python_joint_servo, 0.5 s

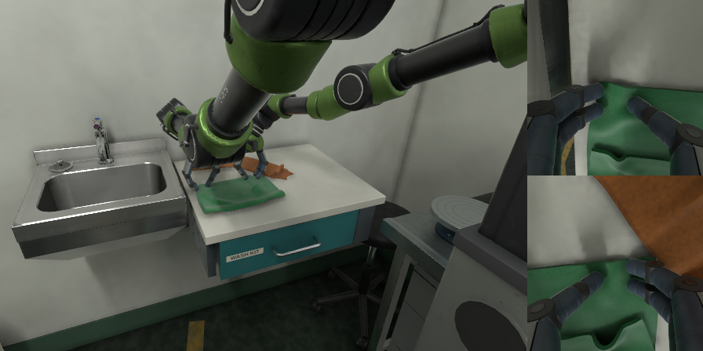R joints -16 55 21 39 -72 94, 694 26 839, -4 -4 -100, 3 -100 4, 23, tips 0 -21 145, 12 19 147, -12 19 146. L joints 4 41 47 38 -92 89, 687 198 839, -5 3 -100, 3 -100 -4, 24, tips 0 21 145, 12 -20 146, -12 -19 146. Torso joints 630. Base. Camera -207 390 1337, 81 -37 -46, -40 -92 4
right.servo_j([-0.286, 0.955, 0.368, 0.688, -1.250, 1.643])
right.gripper.move(0.023)
right.move_thumb(0.000, -0.021, 0.145)
right.move_index(0.012, 0.019, 0.147)
right.move_middle(-0.012, 0.019, 0.146)
left.servo_j([0.065, 0.720, 0.816, 0.660, -1.605, 1.550])
left.gripper.move(0.024)
left.move_thumb(0.000, 0.021, 0.145)
left.move_index(0.012, -0.020, 0.146)
left.move_middle(-0.012, -0.019, 0.146)
torso.move(0.630)
base.move(0.000, 0.000, 0.000)

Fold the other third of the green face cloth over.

right.servo_j([-0.296, 0.959, 0.348, 0.683, -1.227, 1.650])
right.gripper.move(0.008)
right.move_thumb(0.000, -0.015, 0.145)
right.move_index(0.012, 0.010, 0.146)
right.move_middle(-0.012, 0.010, 0.147)
left.servo_j([0.051, 0.724, 0.802, 0.648, -1.590, 1.554])
left.gripper.move(0.010)
left.move_thumb(0.000, 0.014, 0.145)
left.move_index(0.012, -0.012, 0.146)
left.move_middle(-0.012, -0.010, 0.147)
torso.move(0.629)
